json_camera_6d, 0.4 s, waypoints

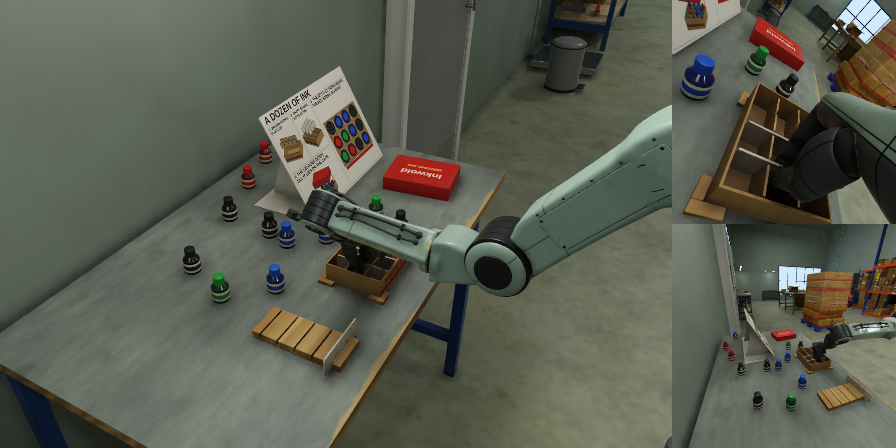R 58 88 1293, 7 78 62, 65 -51 57, 0, tips 19 47 148, 22 63 150, 8 54 76, -14 52 68. Base. Camera 842, -1 -83 -56
{"arm": {"position": [0.058, 0.088, 1.293], "rotation": [-0.758, -0.363, 0.542, 0.649, -0.508, 0.566], "gripper": 0.000, "thumb": [0.019, 0.047, 0.148], "index": [0.022, 0.063, 0.150], "middle": [0.008, 0.054, 0.076], "ring": [-0.014, 0.052, 0.068]}, "base": [0.000, 0.000, 0.000]}

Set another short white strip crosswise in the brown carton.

{"arm": {"position": [0.058, 0.089, 1.295], "rotation": [-0.758, -0.363, 0.542, 0.649, -0.508, 0.567], "gripper": 0.000, "thumb": [0.019, 0.046, 0.148], "index": [0.022, 0.064, 0.150], "middle": [0.008, 0.053, 0.076], "ring": [-0.014, 0.052, 0.068]}, "base": [0.000, 0.000, 0.000]}
